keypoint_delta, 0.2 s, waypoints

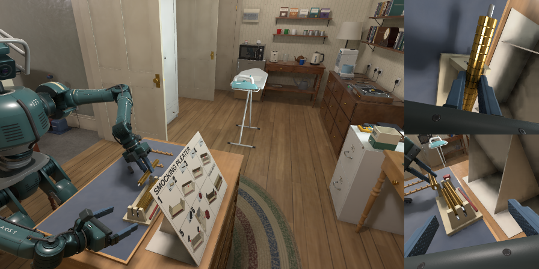R -246 576 532, 55 28 79, 82 0 -57, 110. L -218 592 815, 47 88 -11, 85 -48 -21, 20. Base. Camera 1534, 1 45 89, 100 -2 0

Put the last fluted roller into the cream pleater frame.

R500500500501499501501499500 L496502461491505502525487494 B500501500
